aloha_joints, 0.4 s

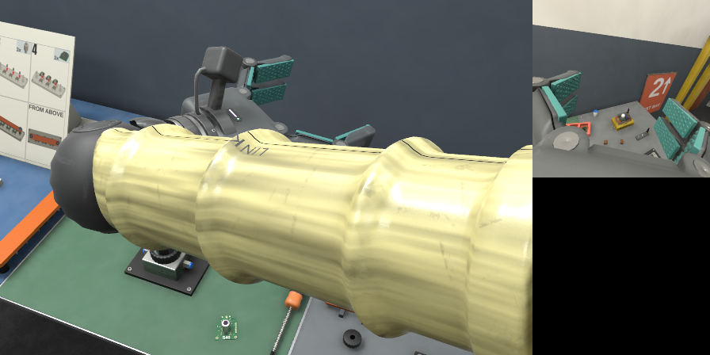R joints 150 32 55 131 -123 -97 -56, 669 -165 1298, 86 -48 -17, -51 -85 -14, 112. Torso joints 576. Camera 245 -283 1613, 67 29 -68, 38 -92 -1
[2.623, 0.567, 0.965, 2.279, -2.148, -1.693, -0.985, 1.00, 0.576]

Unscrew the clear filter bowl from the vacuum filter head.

[2.622, 0.564, 0.965, 2.277, -2.147, -1.693, -0.985, 1.00, 0.576]
